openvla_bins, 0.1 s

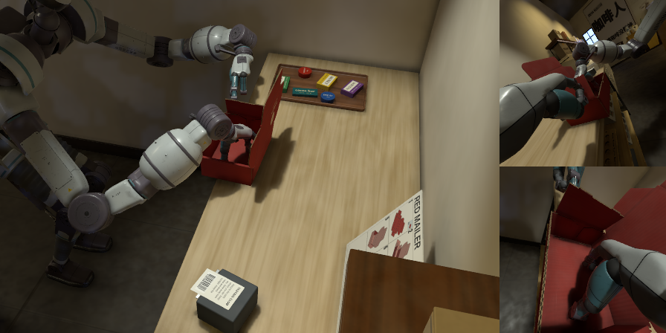R -41 -33 1756, -1 74 67, 71 -47 53, 100, tips 21 -3 153, 29 117 155, 6 118 153. L -38 -240 1886, 1 97 23, -5 -23 97, 0, tips 44 -96 117, 41 -135 149, 7 -50 80. Base. Camera 1979, 2 -74 -67

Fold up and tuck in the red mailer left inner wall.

128 128 128 128 128 128 212 128 128 128 128 128 128 128 128 128 125 138 123 137 128 129 0 128 128 128 128 128 128 128 128 128 128 128 128
